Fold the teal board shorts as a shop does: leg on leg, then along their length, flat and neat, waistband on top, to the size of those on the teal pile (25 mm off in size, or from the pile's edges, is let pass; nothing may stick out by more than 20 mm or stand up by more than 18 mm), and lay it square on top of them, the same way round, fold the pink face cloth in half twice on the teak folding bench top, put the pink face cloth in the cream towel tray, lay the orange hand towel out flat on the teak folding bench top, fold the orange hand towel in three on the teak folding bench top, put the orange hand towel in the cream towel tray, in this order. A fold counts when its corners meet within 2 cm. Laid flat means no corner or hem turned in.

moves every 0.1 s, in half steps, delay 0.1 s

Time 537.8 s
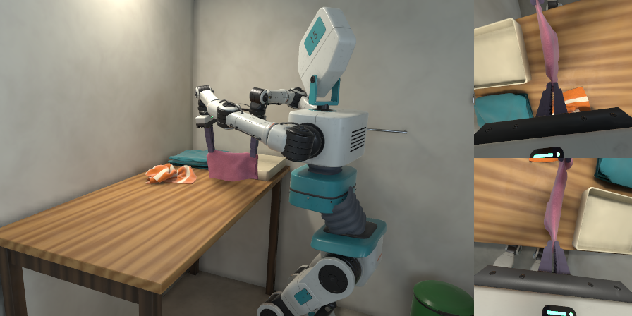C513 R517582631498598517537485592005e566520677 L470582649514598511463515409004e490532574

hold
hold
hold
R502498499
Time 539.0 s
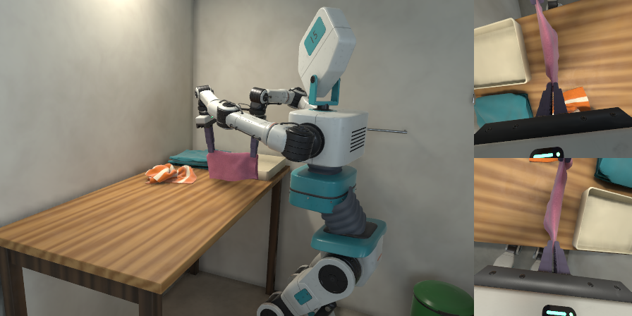C513 R517582631498598517537485592005e566520677 L470582649514598511463515409004e490532574

R501504502502500499500 L502502504502500499500
R502506505504500498500 L501506506504500498500
R505510507507500497500 L501510508507500497500
R506516508509500496500 L502514510509498496500
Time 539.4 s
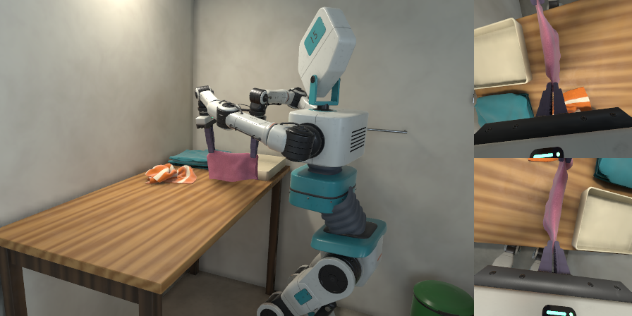C513 R517582631498598518537484592005e566520677 L471583649515598512463516409004e490532574

R506520508513500494500e487492486 L503520512514498496500
R507522510515500494500e484484479 L503522512515500495500
R502524504513500494500e484486479 L500522504513500494500
R500524500509500496500e484490479 L497522499509500496490
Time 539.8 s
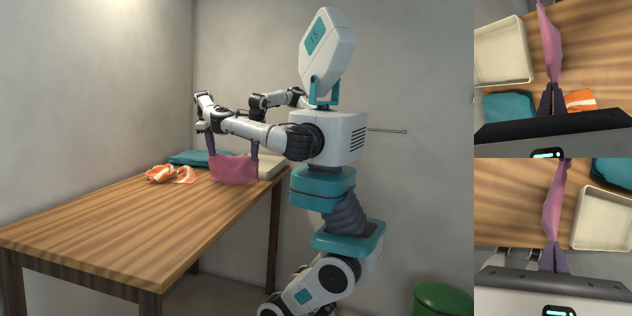C513 R518587634501596528536474589005e564519674 L471587652518596521464526410004e484537568

R499522492507500495500 L495522493507500497500
R495522485 L494522487505500498500
R494524481504500498500 L492522482505500498500
R493522479504500498500 L491522480
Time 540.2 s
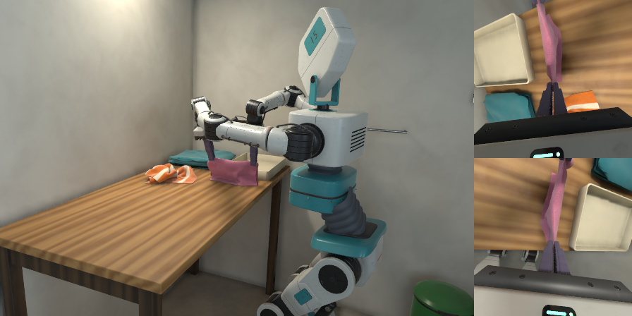C513 R518592632504595532535468588005e559518670 L471592650520594526465532412004e479542562

R493520479504500498500 L491522480504500498500
R494522481505500498500 L490522482505500498500
R495522483505500498500 L490520482505500498500
R495522483504500498500 L492520482505500498500
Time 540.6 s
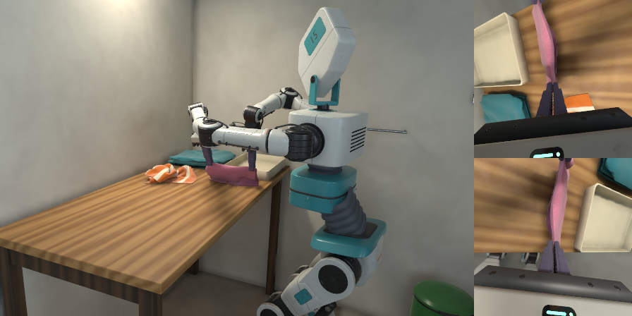C513 R516596628505593535535465587005e554520665 L469597646521594528465534413004e475546555

R494520481504500498500 L493520484506500499500
R494520481505500498500 L493520484506500499500
R494520481505500498500 L490518482505500498500
R494520481504500498500 L490518482505500498500
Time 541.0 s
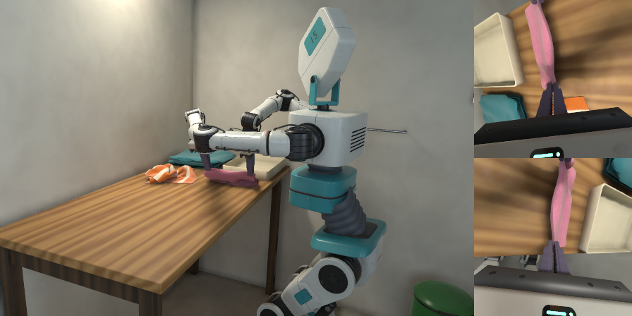C513 R514601624506592539535461585005e549522659 L468602642522592533465539415004e472550548

R494520481504500498500 L492520482
R494520481505500496500 L492518482504500498500
R494520481 L492518482505500498500
R493520479504500498500 L490520482
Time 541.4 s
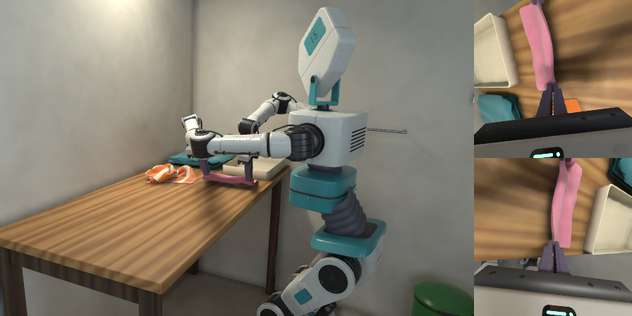C513 R513605620507590542534458584005e545525653 L466605638524591535466541416004e471554542

R493520479 L492518482504500498500
R493520479504500498500 L491518480504500498500
R494518481504500498500 L489518481504500498500
R494516481 L492516482504500498500
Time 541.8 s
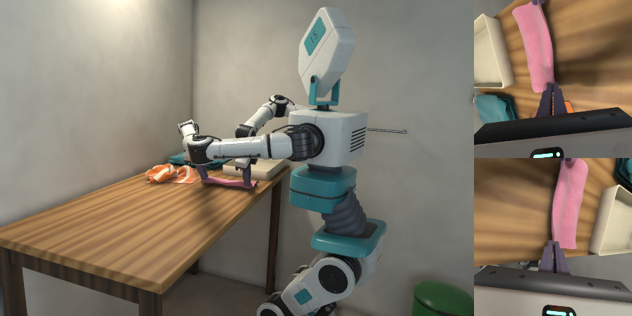C513 R511610616509589545533455583005e542528647 L464610633525589538467545417004e469557536

R495514483502500499500 L493514484
R496512486 L493510488503500501500
R498510490502500499500 L494508492
R499506494 L496506495502500499500
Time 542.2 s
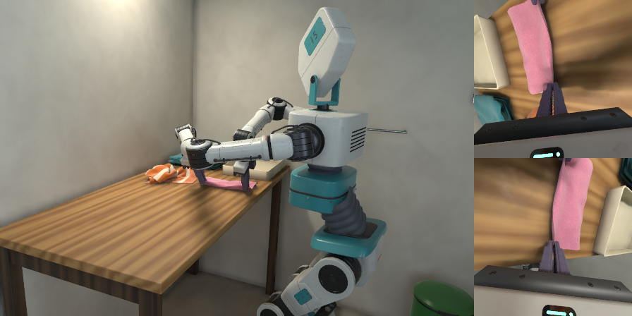C513 R510613612509588546533454582005e540530643 L463613630526588540467547418004e469559532

hold
hold
hold
R502498504499500498511 L499498503500500500511
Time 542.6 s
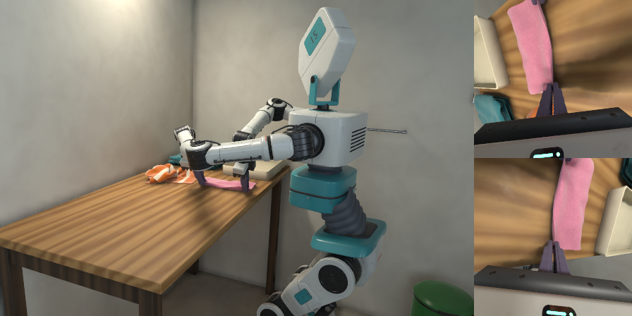C513 R509614611509588547533453582005e539531641 L462614629526588541467548418004e469560531

R503494507499500498521 L501496508500500500522
R506494508 L503494512
R504496509 L504494509
R501496506 L502498505
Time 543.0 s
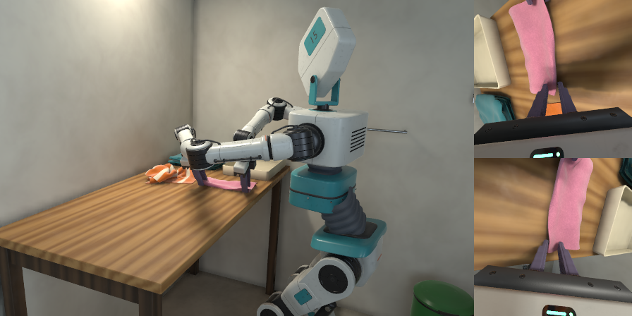C513 R510613613510588546533453582026e540530643 L463613631526588541467548418026e469560532

R500498500 L500500500
R496496491498500501500 L496496491496498502500
R491492480493500503500 L493492479495498502500
R491486474487500506500 L491486475493500503500
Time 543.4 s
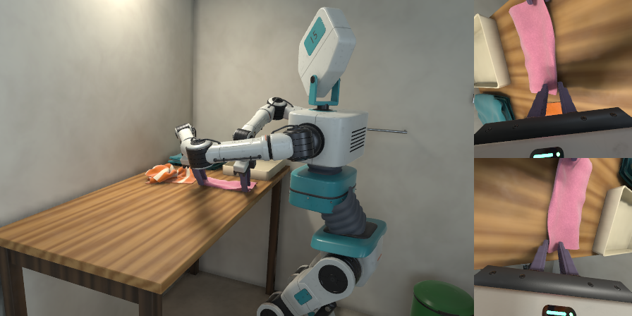C513 R510612612509589545533455583026e540530643 L462612630525589539467546417026e469559533

R491482474485502506500 L490480476493500503500
R491474480482504508500 L492470482492498501500
R494468487481506511503 L495466483489494500503
R499476498486512508500 L498472490491488500500
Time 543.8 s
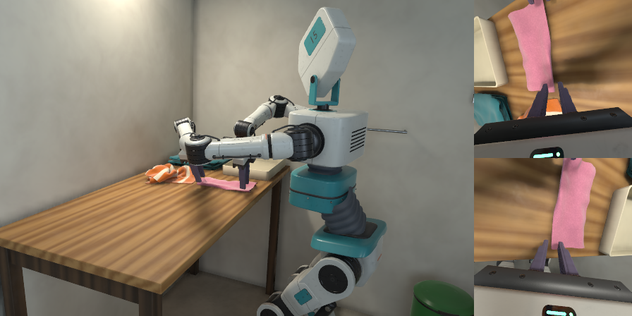C513 R508608607505593535536465586026e541528646 L461608625523591535467541415026e468555531

R501488508492516506505 L501484497494484496504
R502494514492518508500 L501492497493482494500
R504496518492522508508 L504494498493480494503
R502496521492524508500 L505496498493478494500
